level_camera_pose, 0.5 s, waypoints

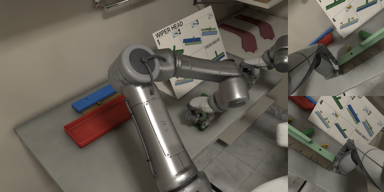R 430 702 951, 0 100 0, -71 0 71, 9, tips 16 32 134, 16 69 136, 7 47 80, -11 44 71. L 189 702 710, -1 100 -1, 71 0 -70, 10, tips 15 -32 135, 16 -69 136, 7 -47 80, -11 -44 71. Base. Camera 752, -1 63 78, 100 2 0
R608676488500600500429500571009t500500500i500500500m500500500r500500500 L547676427499600499571500430010t500500500i500500500m500500500r500500500 B500500500

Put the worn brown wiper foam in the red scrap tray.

R587673480500600499429500571008t500501500m499500500 L528673421499600500571500430008t500498499i500500499
